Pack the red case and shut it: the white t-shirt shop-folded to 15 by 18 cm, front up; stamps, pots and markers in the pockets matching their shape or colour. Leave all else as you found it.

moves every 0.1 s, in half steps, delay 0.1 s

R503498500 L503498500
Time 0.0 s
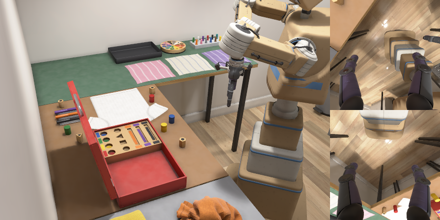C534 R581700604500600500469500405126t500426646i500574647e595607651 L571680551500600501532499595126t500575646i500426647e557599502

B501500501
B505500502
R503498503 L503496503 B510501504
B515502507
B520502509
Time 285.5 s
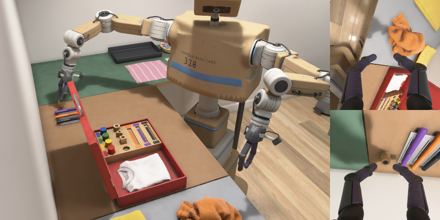C534 R365714598468593482548500412037t500473646i500526647e422632650 L566692452473590465443456431040t500528646i500472647e636632483

hold
hold
hold
R504496499
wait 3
R503500500
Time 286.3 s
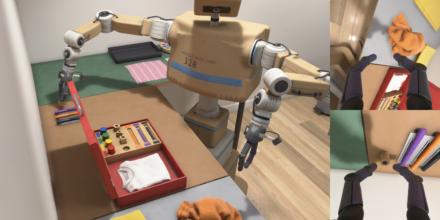C534 R366714598467593482548500412037t500473646i500526647e422633650 L566692452473590465443456431040t500528646i500472647e636632483

R503506500
R500514500
R499518498
R500518500
R502514499
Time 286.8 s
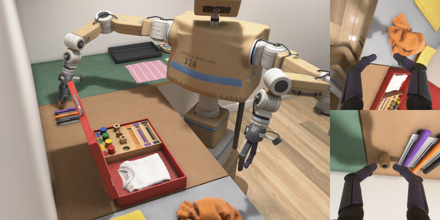C534 R365718597467593482548500412037t500473646i500526647e422633649 L566692452473590465443456431040t500528646i500472647e636632483

R502510499
R502506499
R501502502
hold
hold
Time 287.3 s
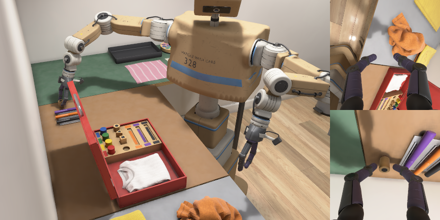C534 R365721597467593482548500412037t500473646i500526647e421634648 L566692452473590465443456431040t500528646i500472647e636632483

hold
Rt500505500i500495500
hold
Rt500505500i500495500
Rt500505500i500495500
Rt500505500i500495500
Rt500503500i500495500
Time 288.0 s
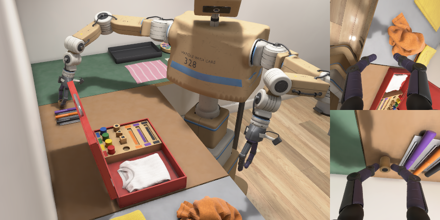C534 R365721597467593482548500412025t500479646i500521647e421634648 L566692452473590465443456431040t500528646i500472647e636632483

Rt500503499i500495499
Rt500506498i500491497
hold
Rt500507498i500490497
hold
R503486500
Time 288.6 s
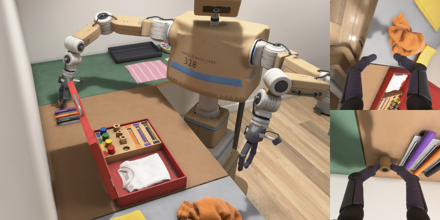C534 R365721597467593482548500412022t500481646i500519647e421634648 L566692452473590465443456431040t500528646i500472647e636632483

R504470499
R512450496500496500500
R524432488500490500500
R542432479500484500500
R560442467500482500500
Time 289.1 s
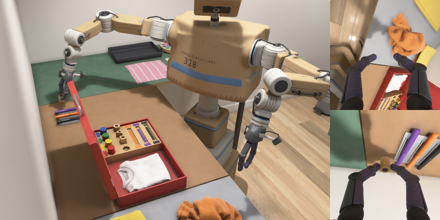C534 R368710595468593480552500415021t500481646i500519647e422632651 L566692452473590465443456431040t500528646i500472647e636632483

R571456458502480499500
R576468451502478499500
R575478450502476499500
R577482449499476498500
R574484451499476498500
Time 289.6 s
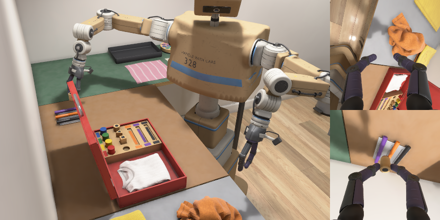C534 R386701583472593475567501426021t500481646i500519647e422630651 L566692452473590465443456431040t500528646i500472647e636632483

R574484451499476498500
R575486450502476499500
R574488448502478499500
R573490444499478498500
R573490444499478498500e494474448
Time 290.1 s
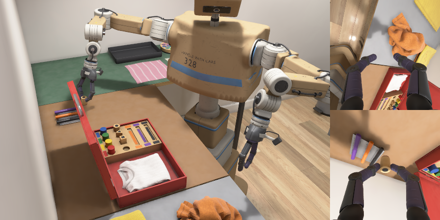C534 R405699570478593471581501441021t500481646i500519647e421628644 L566692452473590465443456431040t500528646i500472647e636632483

R572492442499478498500e495474443
R568492440500478500500
R568494438500476500500
R566496439499478498500
R565496434499478498500
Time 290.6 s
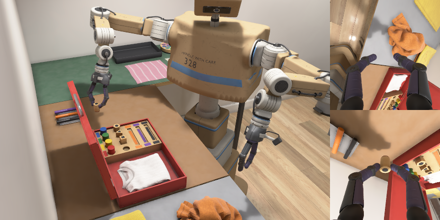C534 R422698554484593467591501458021t500481646i500519647e419622629 L566693452473590465443456431040t500528646i500472647e636633483

R561496433499478498500
R558496432500478500500
R560498434500478500500e518488424
R560498434499478498500e522490426
R556500432499478498500e525494429
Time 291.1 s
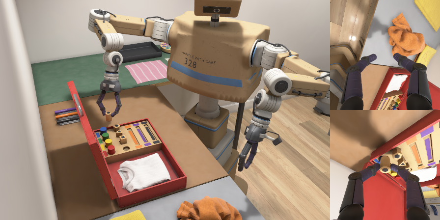C534 R438698536491593465597500476021t500481646i500519647e422619610 L566693452473590465443456431040t500528646i500472647e636633483

R555502428499478498500
R549504427498482501500
R546504427498486501500
R546502427497490500500
R543502429497492500500
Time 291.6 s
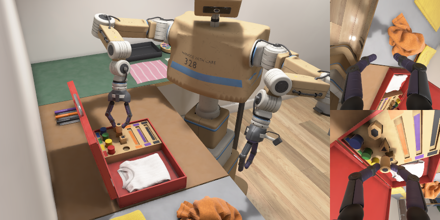C534 R452699516497593464600500492021t500481646i500519647e430619591 L566693452473590465443456431040t500528646i500472647e636633483

R537508437498494501500
R525516454
R514522476
R505524491
R500526500
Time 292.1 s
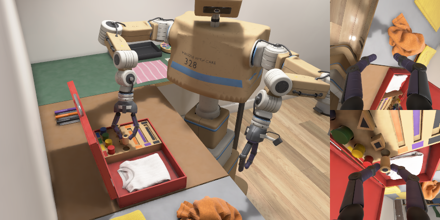C534 R459703503498593463600500496021t500481646i500519647e439622578 L567693452473590465443456431040t500528646i500472647e636633483

R500522503
R500516503
R500508503
hold
hold
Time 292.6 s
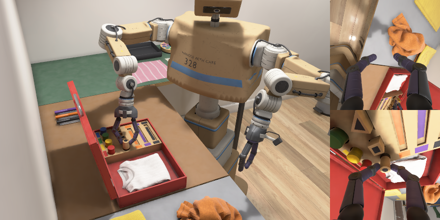C534 R459708503498593463600500496021t500481646i500519647e439625577 L567693452473590465443456431040t500528646i500472647e636633483

hold
hold
hold
R498498507
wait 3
R500500503
R500502503
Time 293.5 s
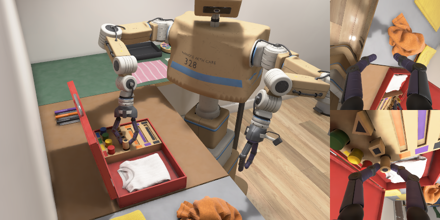C534 R459708504498593463600500496021t500481646i500519647e439626577 L566693452473590465443456431040t500528646i500472647e636633483

R500504503
R500504503
R500506503
R500508503
R500508503
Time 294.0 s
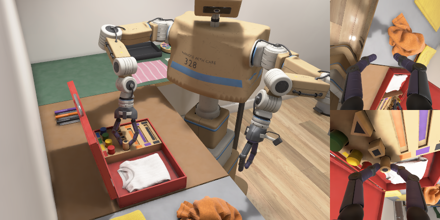C534 R459710503498593463600500496021t500481646i500519647e439627577 L567693452473590465443456431040t500528646i500472647e636633483

R501508502
R501506502
R500502503
hold
hold
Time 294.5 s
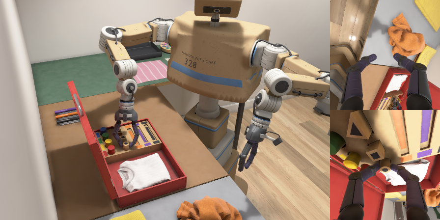C534 R459712503498593463600500496021t500481646i500519647e439628577 L567693452473590465443456431040t500528646i500472647e636633483

R500498503t500503499i500495498
Rt500501500i500499500
Rt500498500i500502500
Rt500496500i500504500
Rt500493500i500506500
hold
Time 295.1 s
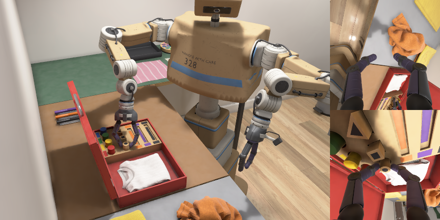C534 R459712503498593463600500496026t500479647i500521647e439628577 L567693452473590465443456431040t500528646i500472647e636633483

Rt500498500i500502500
Rt500500499
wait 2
R500490503
R498474504e503480500
R498462507500498500500
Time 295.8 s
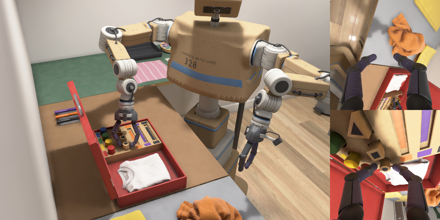C534 R459711503498593463600500496035t500474646i500526647e439628577 L566693452473590465443456431040t500528646i500472647e636633483

R495458509502498499500
R491462518502498499500
R486470524503496500500
R489480524
R493490516
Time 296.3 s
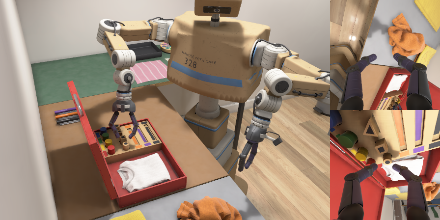C534 R456703507499593464600500498035t500474646i500526647e437621580 L566693452473590465443456431040t500528646i500472647e636632483

R498496507
hold
hold
R492494519503498500500t500488500i500511499
R483490537506496501500t500476500i500523499
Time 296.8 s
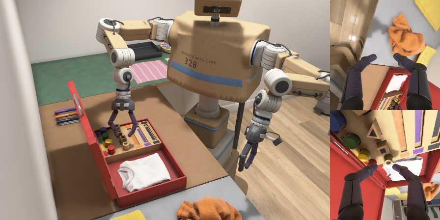C534 R456702508499593465600500498036t500474646i500526647e436621581 L567693452473590465443456431040t500528646i500472647e636632483

R472486558506492501500t500467500i500533499
R470486571508490501500t500465500i500538500
R466488579511490501500t500475500i500524500
R464490580511490501500t500488500i500515499
R463494581511488501500t500496499e474488557
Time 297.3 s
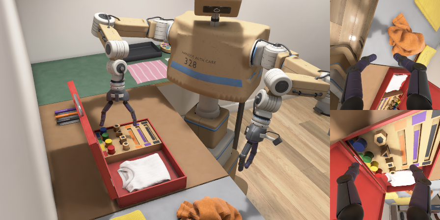C534 R449699524500596471600501506126t500427647i500570647e430618592 L566693452473590465443456431040t500528646i500472647e636632483

R460498581511488501500
R455500578513488503500
R448502570513490503500
R441504563511490501500
R436508561511490501500
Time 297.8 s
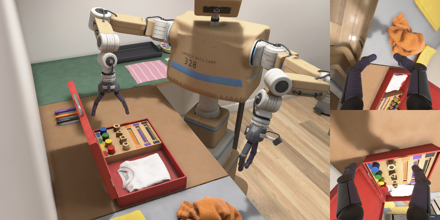C534 R437700543501598480599502516126t500426646i500574647e424617607 L566693452473590465443456431040t500528646i500472647e636632483

R431508558510488502500
R430508554510488502500
R427508546510490502500e499498511
R426512542513490503500
R421512536511490504500
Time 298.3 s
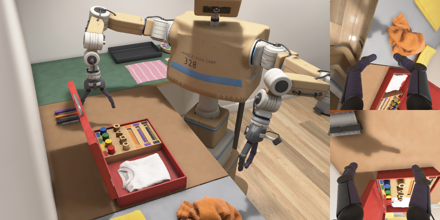C534 R419703557502599489597501526126t500426646i500574647e421618616 L566692452473590465443456431040t500528646i500472647e636632483

R419514530508492504500
R419514524507492502500
R418518520507492502500
R419522514508492504500
R421530510508492504500
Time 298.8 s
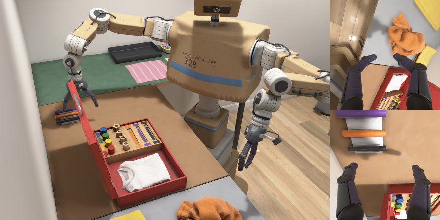C534 R398707564502600497594499534126t500426646i500574647e421620613 L566692452473590465443456431040t500528646i500472647e636632483

R434538504
R453544499503496503500
R473540501501498504500e510550458
R486530501e510544471
R497516503
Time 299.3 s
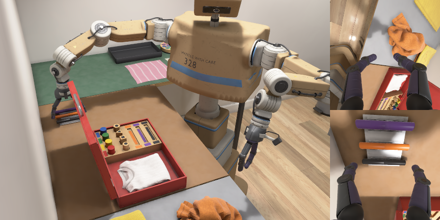C534 R384718565501600501593499537126t500426646i500574647e424630598 L566693452473590465443456431040t500528646i500472647e636632483

hold
hold
hold
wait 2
R506498501
hold
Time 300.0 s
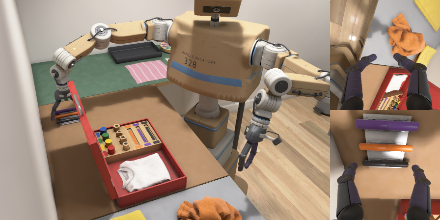C534 R383719564500600500593500537126t500426646i500574647e425632597 L566693452473590465443456431040t500528646i500472647e636632483

hold
R505496503
hold
hold
R504500502
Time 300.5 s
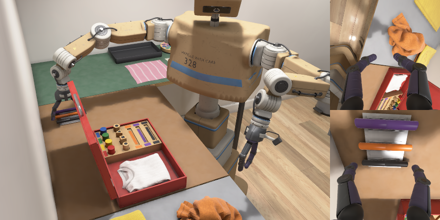C534 R384719564500600500593500537126t500426646i500574647e424632598 L566693452473590465443456431040t500528646i500472647e636632483

R504504502
R504508502
R507510502
R507512502
R505510503
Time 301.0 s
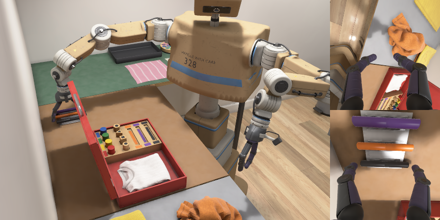C534 R384721564500600500593500537126t500426646i500574647e425633597 L566693452473590465443456431040t500528646i500472647e636632483

R503508503
hold
R504500502
hold
hold
hold
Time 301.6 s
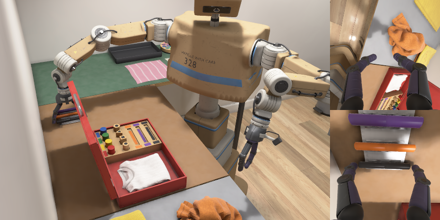C534 R384723564500600500593500537126t500426646i500574647e425635597 L566693452473590465443456431040t500528646i500472647e636632483

R502498506
R502500506
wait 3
Rt500506500i500495500
hold
Rt500506500i500495500
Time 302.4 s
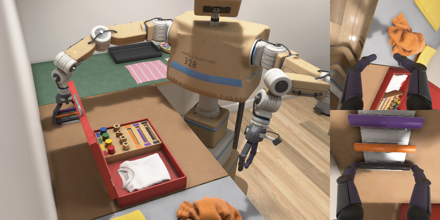C534 R384724564500600500593500537125t500429646i500571647e425635597 L566693452473590465443456431040t500528646i500472647e636632483

Ri500498500
Rt500502502i500495502
Rt500503502i500492503
Rt500505501i500491502
Rt500505501i500492502
hold
R503488503
R504470505i500494502
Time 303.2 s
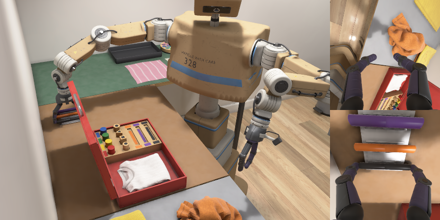C534 R384724564500600500593500537120t500431646i500568647e425635597 L566693452473590465443456431040t500528646i500472647e636632483

R516452500500506500500
R533438494500516500500
R551440487500524500500
R568450479500528500500e496464521
R573464479502530499500e502468509
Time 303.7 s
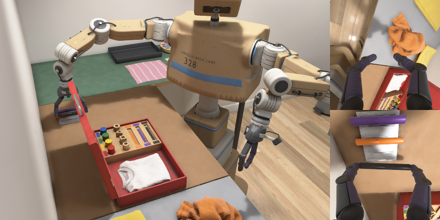C534 R389713562499600500596501528120t500431646i500568647e423627603 L566692452473590465443456431040t500528646i500472647e636632483

R572472481500532497500e504472502
R566478483500534497500e504480499
R561482484499534498500e505484496
R560484482499534498500e507484489
R559484481500532497500e510480484
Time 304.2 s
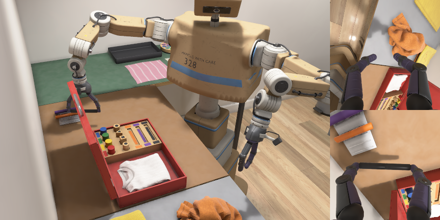C534 R406706557499600500600501500120t500431646i500568647e423620606 L566693452473590465443456431040t500528646i500472647e636633483

R557486482500532497500e512482477
R556488483500534500500
R557490482500534500500
R559492484499534498500e512488477
R561494487500534497500e512488477
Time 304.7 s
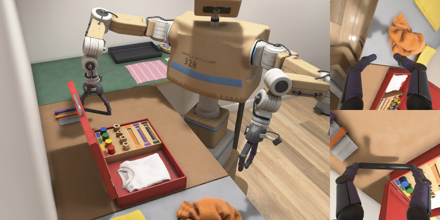C534 R421703551499600500595501470120t500431646i500568647e425617603 L566693452473590465443456431040t500528646i500472647e636633483

R566494486500534497500e513494474
R569496483500534500500e516496466
R569496480500532500500e521488465
R574496477499534498500e523490461
R576498477499534498500
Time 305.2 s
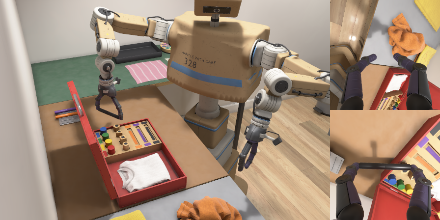C534 R437703546499600500582501443120t500431646i500568647e429613596 L566693452473590465443456431040t500528646i500472647e636633483

R579500477499532498500
R579500477499532498500e534496452
R581502476500532500500e541490449
R585504475500534500500e544496446
R584506473500534497500
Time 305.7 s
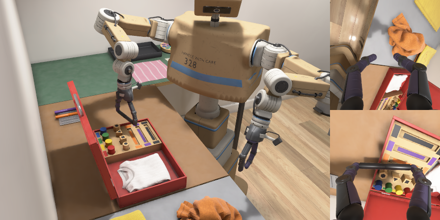C534 R457703539499600500562500422120t500431646i500568647e436612585 L566693452473590465443456431040t500528646i500472647e636632483

R578506473499532498500
R572510475499528498500
R566518480499518498500
R550520485499508498500
R535520492
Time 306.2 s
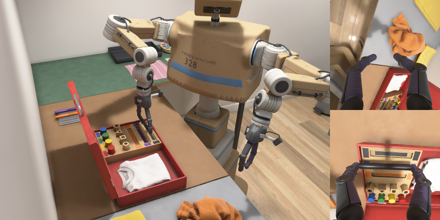C534 R477706532500600500541500409120t500431646i500568647e447615572 L567693452473590465443456431040t500528646i500472647e636632483

R519518495500502500500
R507520499
R500518503
R498514504
R498508504
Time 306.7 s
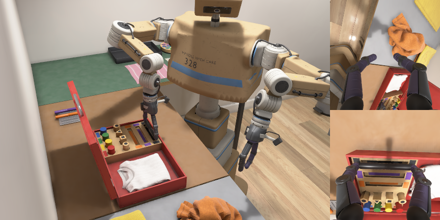C534 R482712530500600501539501408120t500431646i500568647e451620568 L567693452473590465443456431040t500528646i500472647e636632483

hold
R500498503
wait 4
R495498504
hold
hold
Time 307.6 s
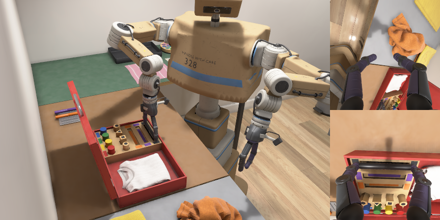C534 R482713531500600500539500408120t500431646i500568647e451621568 L567693452473590465443456431040t500528646i500472647e636632483

hold
R503498503
R503500503
R503502503
hold
hold
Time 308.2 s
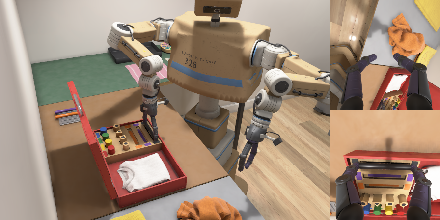C534 R482714531500600500539500408120t500431646i500568647e451621568 L567693452473590465443456431040t500528646i500472647e636632483

hold
Rt500502501i500496501
Rt500501500i500500501
Rt500498500i500502500
Rt500496500i500503500
Rt500496500
Rt500497500i500502500
hold
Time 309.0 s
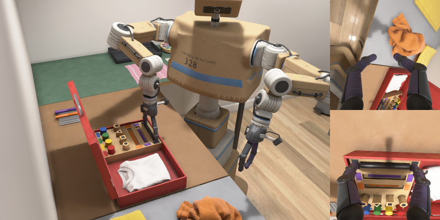C534 R482714531500600500539500408126t500427646i500572647e451621568 L567693452473590465443456431040t500528646i500472647e636632483

Rt500499500i500501500
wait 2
R498480504
R493460508500498500500
R470448517500494500500e480460526
R443452525500486500500
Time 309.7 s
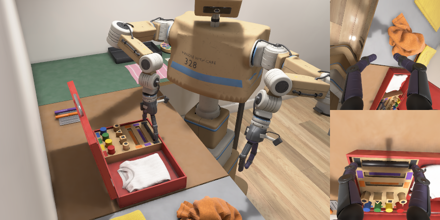C534 R481710531500600500540500408126t500425646i500574647e450619569 L566693452473590465443456431040t500528646i500472647e636632483

R424466533500478500500
R415482538500470500500
R413492539500466500500
R410494539500464500500
R413492539500464500500e464488554
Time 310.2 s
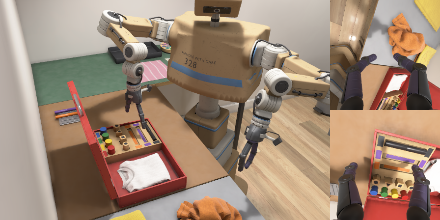C534 R463703539500600500558500419126t500425646i500574647e438612583 L566693452473590465443456431040t500528646i500472647e636633483

R413492539500464500500
R410492542501464502500
R412494540501464502500
R413496539500462500500
R418498538498462501500
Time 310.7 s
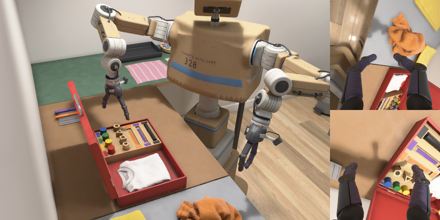C534 R440702548501600500581500441126t500425646i500574647e429611598 L566693452473590465443456431040t500528646i500472647e636633483

R426500536500464503500
R431502532501464502500
R431504530501462502500
R433506528500462503500
R434508530498462501500
